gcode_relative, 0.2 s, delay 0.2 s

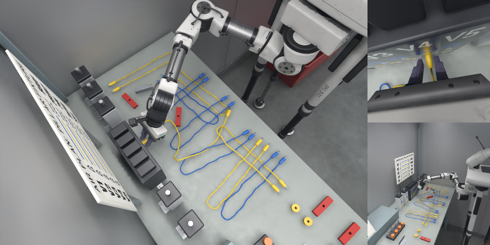R 827 -156 951, 49 -2 -87, -4 -100 0, 25. Base. Camera 885 192 1846, -23 -32 -92, -76 64 -3

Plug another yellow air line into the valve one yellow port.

G91 G1 X-9.9 Y1.2 Z16.4 A0.0 B0.1 C0.2 S25.7
